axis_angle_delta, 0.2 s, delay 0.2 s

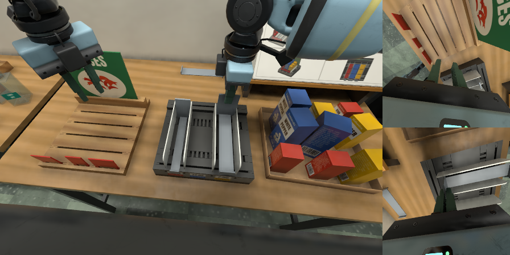R 519 -68 968, 0 0 -100, -100 2 0, 3. L 453 253 1026, 0 0 -100, 76 -65 0, 27. Base. Camera 195 6 1275, 58 5 -81, 8 -100 0

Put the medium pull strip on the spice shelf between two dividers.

right position: 0.0 0.0 -1.1; rotation: 0.69 -0.71 -0.14 0.1; gripper: 0.0
left position: 0.0 0.0 0.0
base: 0.0 0.0 0.0
